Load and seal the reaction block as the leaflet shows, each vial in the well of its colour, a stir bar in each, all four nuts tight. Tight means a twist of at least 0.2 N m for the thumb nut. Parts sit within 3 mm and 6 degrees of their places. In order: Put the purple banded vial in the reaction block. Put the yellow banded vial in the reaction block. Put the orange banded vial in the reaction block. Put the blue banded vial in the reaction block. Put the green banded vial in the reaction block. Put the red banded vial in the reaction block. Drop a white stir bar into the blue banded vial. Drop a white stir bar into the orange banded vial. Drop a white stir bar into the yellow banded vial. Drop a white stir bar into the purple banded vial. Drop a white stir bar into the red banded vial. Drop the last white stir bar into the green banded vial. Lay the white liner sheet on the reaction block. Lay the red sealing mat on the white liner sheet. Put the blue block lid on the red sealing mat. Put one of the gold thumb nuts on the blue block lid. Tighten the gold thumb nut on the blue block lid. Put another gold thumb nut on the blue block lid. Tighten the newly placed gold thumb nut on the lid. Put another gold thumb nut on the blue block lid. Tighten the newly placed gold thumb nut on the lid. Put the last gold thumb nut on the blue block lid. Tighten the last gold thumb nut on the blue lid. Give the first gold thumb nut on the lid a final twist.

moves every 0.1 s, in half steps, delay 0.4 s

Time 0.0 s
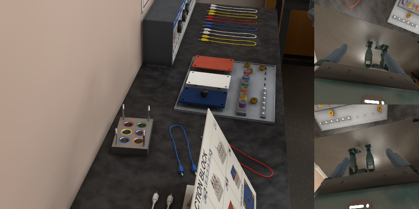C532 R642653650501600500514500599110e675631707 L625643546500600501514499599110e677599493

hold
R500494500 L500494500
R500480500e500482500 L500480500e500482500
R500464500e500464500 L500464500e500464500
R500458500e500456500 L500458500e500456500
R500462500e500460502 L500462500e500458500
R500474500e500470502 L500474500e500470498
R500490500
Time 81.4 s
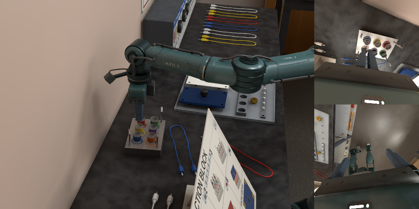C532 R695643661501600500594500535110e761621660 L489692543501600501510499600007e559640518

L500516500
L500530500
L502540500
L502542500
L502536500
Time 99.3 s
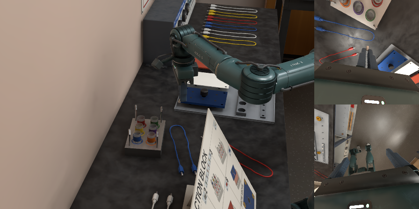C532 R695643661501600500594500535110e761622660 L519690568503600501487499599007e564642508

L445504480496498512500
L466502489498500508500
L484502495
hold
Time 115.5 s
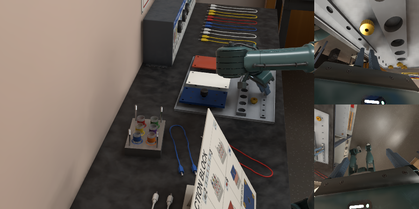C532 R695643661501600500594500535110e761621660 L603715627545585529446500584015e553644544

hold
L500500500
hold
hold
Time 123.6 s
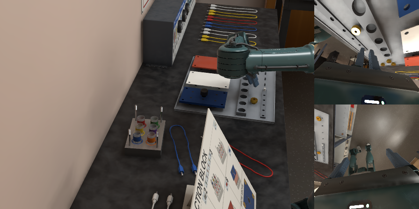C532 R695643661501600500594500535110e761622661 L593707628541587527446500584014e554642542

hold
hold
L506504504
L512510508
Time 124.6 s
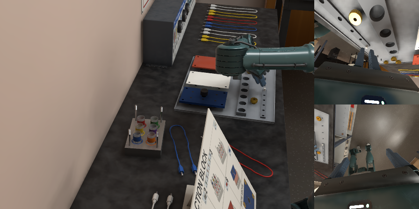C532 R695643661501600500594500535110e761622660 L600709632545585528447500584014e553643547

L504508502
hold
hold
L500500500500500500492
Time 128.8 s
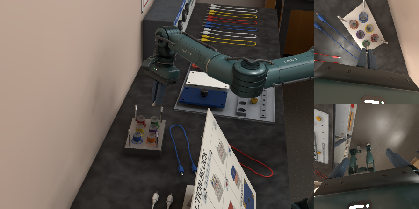C532 R695643661501600500594500535110e761622660 L502691566487599490437499578007e560642516

L500538500
L500542500
L500538500
L500528500
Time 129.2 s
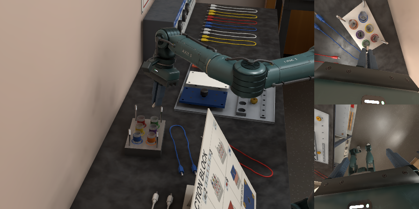C532 R695643661501600500594500535110e761622660 L502693566486599490437499578007e560642516

L500518502
L500510500
hold
hold
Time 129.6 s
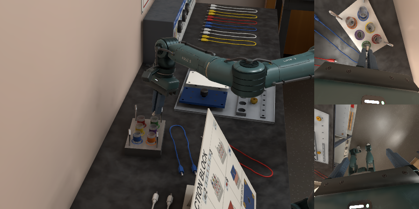C532 R695643661501600500594500535110e761622660 L501701566486599490437499578007e560642516

hold
L500498502500500500508
hold
L500500500
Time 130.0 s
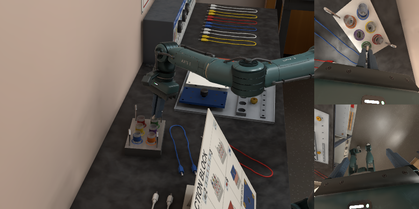C532 R695643661501600500594500535110e761622660 L501704566486599490437499578007e560642516

hold
hold
hold
L500490500
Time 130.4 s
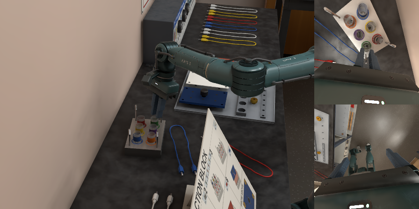C532 R695643661501600500594500535110e761622660 L501704566486599490437499578015e560642516

L500478500
L500464502
L504454508502504498540
L519454529504514494540
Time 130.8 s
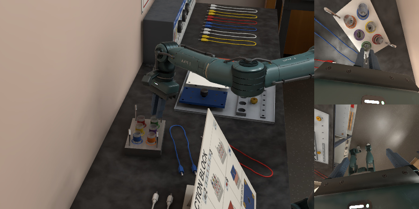C532 R695643661501600500594500535110e761622660 L501704566486599490437499578015e560642516

L536462557504520492540
L553476584506526492540
L562490602506528490540
L566502608506530488540
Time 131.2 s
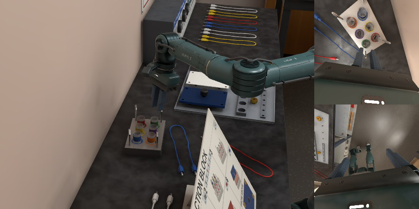C532 R695643661501600500594500535110e761622660 L502695567487599491439499579025e560642516

L566508610506530488540
L564512610506530488540
L564514612503530486535
Re500502500 L562518608503530486500e487490585
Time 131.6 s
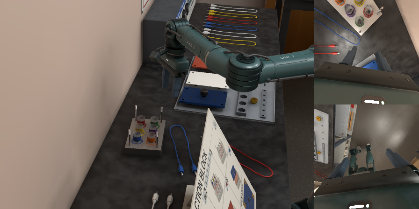C532 R695643661501600500594500535110e761622660 L514691586493600497456500590061e558641522

L562522608503532486500
L560524606504532488500
L562532604501530486500
L560534598501530486500
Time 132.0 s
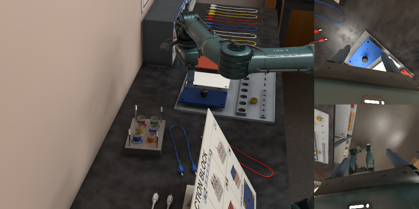C532 R695643661501600500594500535110e761622660 L528694610503600500477500597097e554640536

L556536592500530488500
L547534574500526490500
L538530557500522490500
L525520537500514494500
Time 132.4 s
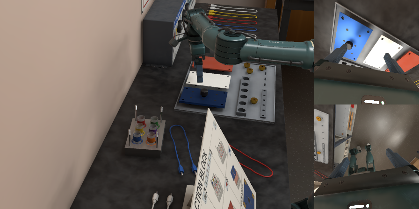C532 R695643661501600500594500535110e761622660 L542699632513599500501500600110e554639557

L515512521500508498500
L506506510
hold
hold
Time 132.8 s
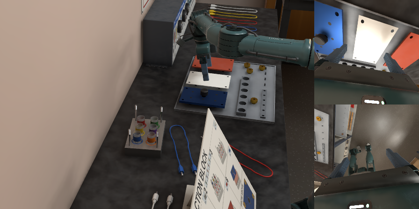C532 R695643661501600500594500535110e761622660 L551706647520598496519500598110e558643576

hold
hold
L500506500e500498502
L498514498e500498504
L498520500
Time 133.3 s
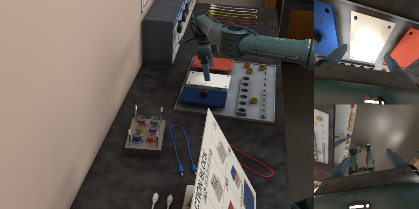C532 R695643661501600500594500535110e761622660 L553707649520598496521500598110e560644579

L500522500500502500500
L500524500
L500522500
L500518500
L500514500
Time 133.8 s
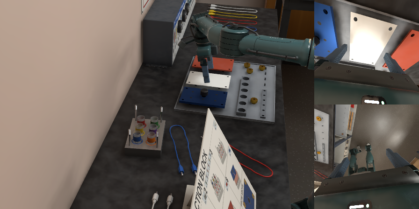C532 R695643661501600500594500535110e761622660 L552710649520598496521500598110e560644580

L500510500
hold
hold
L500498500502500500488
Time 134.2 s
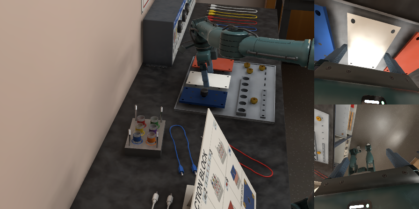C532 R695643661501600500594500535110e761622660 L552715649520598495522500598110e560647580

hold
hold
hold
hold
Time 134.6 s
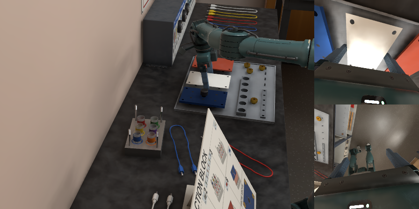C532 R695643661501600500594500535110e761622660 L552716649520598495522500598110e561647580

L500500500
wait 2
L500490500
L500478498
L498462494500504500500
L493450484498510500500
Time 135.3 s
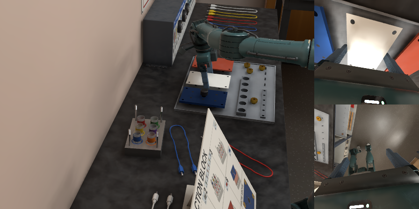C532 R695643661501600500594500535110e761622660 L552716649520598496522499598105e560647580

L478444459498520500500
L463446431500528500500
L448454408500534498500
Re500500500 L438462396500538498500e481480421
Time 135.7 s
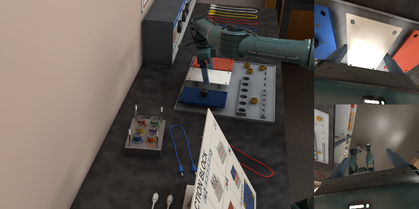C532 R695643661501600500594500535110e761622660 L552710648520598496524499597105e560645579

L434472394500540500500
L430476395498544500500
L426480393498546500500
L424484395498546500500
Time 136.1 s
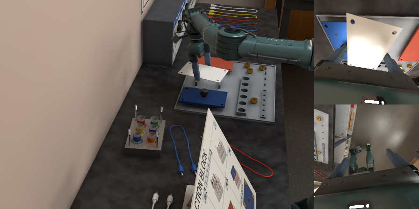C532 R695643661501600500594500535110e761622660 L543699632519598491545499589105e556641567

L426488391498550502500
L428490391500552502500
L434492390500554500500
L438496388498556500500
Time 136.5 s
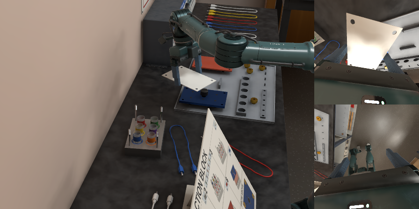C532 R695643661501600500594500535110e761622660 L528694609515598486572499570105e553639551

L450502392498556500500
L460504397500552500500
L473506417500542502500
L482506437500532502500
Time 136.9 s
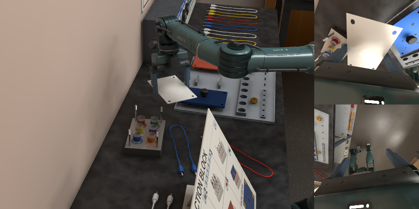C532 R695643661501600500594500535110e761622660 L513693585508598482593499537105e554640537

L488504460498522500500
L493502472498516500500
L495502480500512500500
L497502484500508500500
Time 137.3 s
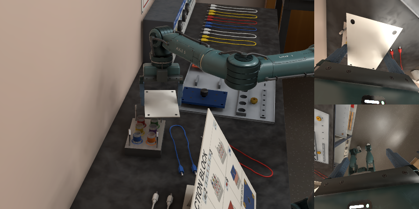C532 R695643661501600500594500535110e761622660 L505694565501598480600500503105e557641524

L498502490500504500500
L500500498
hold
hold
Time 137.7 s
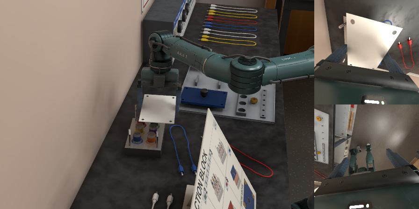C532 R695643661501600500594500535110e761622660 L503695559498598480600500491105e559641519

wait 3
L492502496
L482506491
L469510485
L461512481
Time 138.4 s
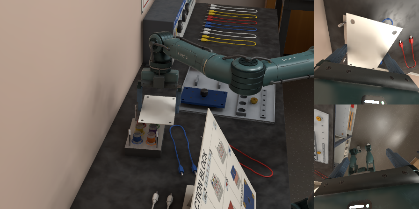C532 R695643661501600500594500535110e761622660 L503695559498598480599500490105e559641518

L465512483
L476512489
L486512495
L494512498
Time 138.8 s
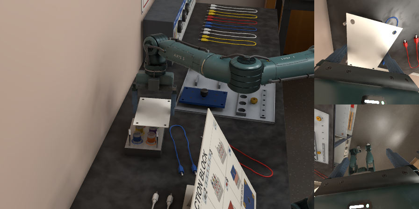C532 R695643661501600500594500535110e761622660 L498696556498598480599500490105e559641520

L500516500
L502518500
L500522500
L500526500
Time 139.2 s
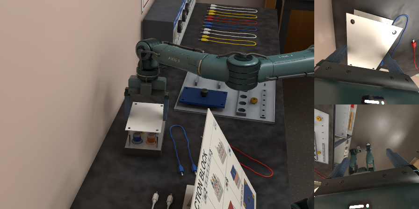C532 R695643661501600500594500535110e761622660 L494699554498598480599500490105e557641523

L500524500
L500518500
L500510500
hold
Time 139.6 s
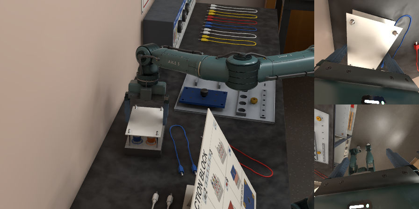C532 R695643661501600500594500535110e761622660 L494704554498598480599500490105e557642524

hold
hold
L500500500
hold
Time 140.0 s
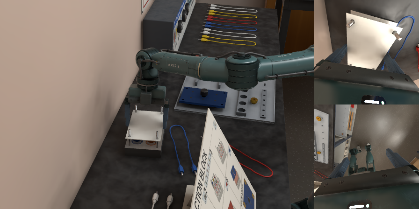C532 R695643661500600500594500535110e761622660 L494707554498598480600500490105e557642524

hold
hold
L498502500500500500514
hold
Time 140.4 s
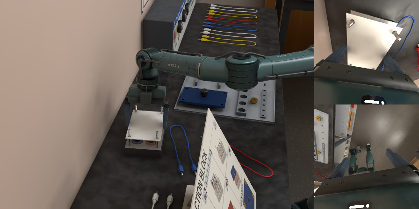C532 R695643661501600500594500535110e761622660 L494707554498598480599500490105e557642524

L500500500
hold
hold
hold
L500492500
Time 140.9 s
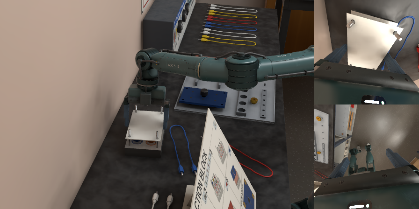C532 R695643661501600500594500535110e761622660 L494707554498598480599500490110e557642524

L500480500
L502462504500504500500
L504448512500510500500
L516444539500520500500
L529448571502530500500
L544464596502536500500
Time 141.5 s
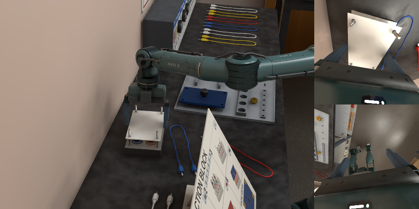C532 R695643661501600500594500535110e761622660 L494705554498598480599500490110e557642524

L552480610500538498500
L556494614500538498500
L559502616502540498500
L558508614502540498500
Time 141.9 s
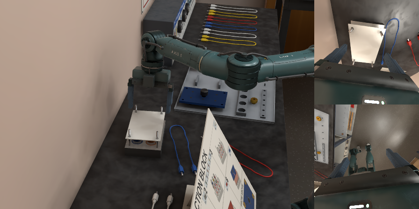C532 R695643661501600500594500535110e761622660 L497693562495598481597500476110e557641524

L560512614502540498500
L560514614502540498500e492496562
Re502496498 L560514612502540500500e495494568
L562518614502542500500
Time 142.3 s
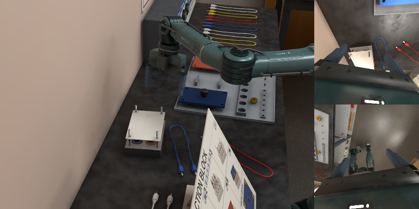C532 R695643661501600500594500535110e761622660 L509691586490598484586500449110e555641532

L562518614502542498500
L562518614502542496500
L562518612502542498500
L560520612502542498500
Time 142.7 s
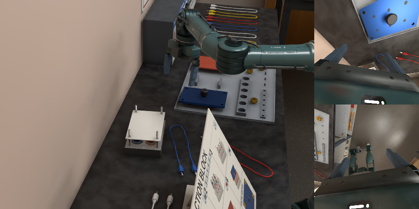C532 R695643661501600500594500535110e761621660 L522694611487598488566500425110e553640546

L560520614502542498500
L560522612502542498500e536502597
L558522612502542500500e546506600
L556520612502540500500e556510596
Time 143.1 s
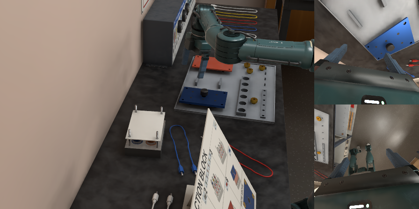C532 R695643661501600500594500535110e761621660 L536697636485599494540500408110e555642565

L554522606500540498500
L542518590500534500500
L533514573502526500500
L522510547502518500500
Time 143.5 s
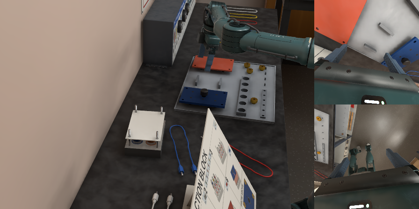C532 R695643661501600500594500535110e761621660 L549702660485599499509500400110e563643586

L511506528502510500500
L503502514
L500500506500502500500
hold
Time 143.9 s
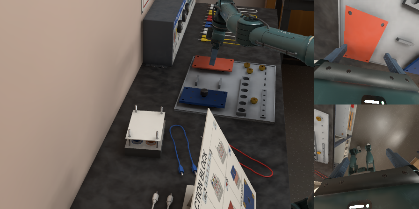C532 R695643661501600500594500535110e761621660 L559706680487599502483500401110e578646605

hold
hold
L498506498
L498514498
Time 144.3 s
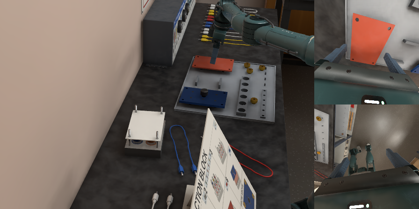C532 R695643661501600500594500535110e761621660 L560707684487599503479500402110e582647608

L498520498
L500522500500502500500
L500522500
L500522500
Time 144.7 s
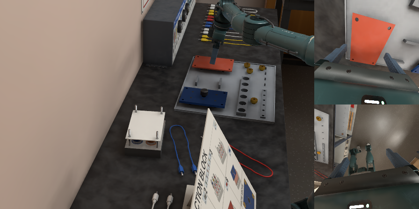C532 R695643661501600500594500535110e761621660 L560707684487599503478500402110e582647608

L498518500
L500514500
L500508500
hold
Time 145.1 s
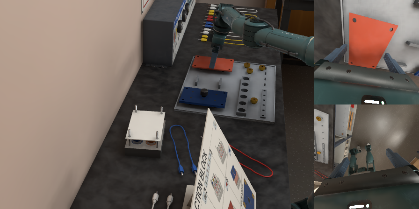C532 R695643661501600500594500535110e761621660 L560712684487599503477500403110e583649609

hold
L500500500500500500488
hold
hold
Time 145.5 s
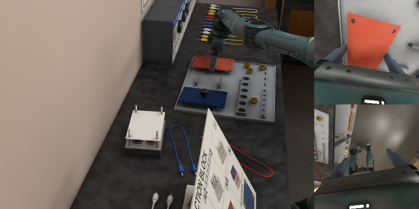C532 R695643661501600500594500535110e761621660 L560715684487599503478500403110e584651609

hold
hold
hold
L500490500
L498478498
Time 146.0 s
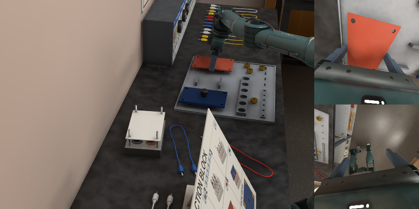C532 R695643661501600500594500535110e761621660 L560715684487599503478500403105e584651609

L493466484500494500500
L489464462500486500500
L477466431500478500500e427476431
L466468403500472500500e416474405
L460472385500466498500e422478393
L457476378498462498500
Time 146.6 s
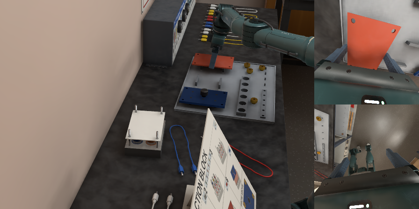C532 R695643661501600500594500535110e761621660 L560711682487599503479500402105e581649607

L455476376500458500500
L453480374498456500500
L451478376498454498500
L449476376500452498500
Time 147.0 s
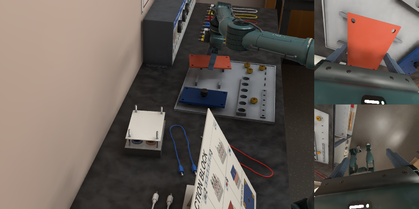C532 R695643661501600500594500535110e761622660 L553704664486599501499501400105e564644588

L447478376500452498500
L445478378498452500500
L443478382498452500500
L439476382498450500500
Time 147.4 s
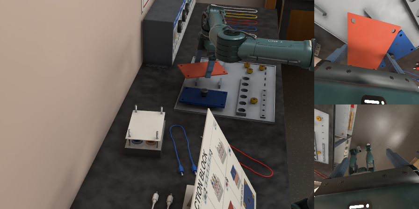C532 R695643661501600500594500535110e761621660 L543699637486599496531501405105e555642564

L433478385500450500500
L432480389500450500500
L430488387498450500500
L430494389498450500500
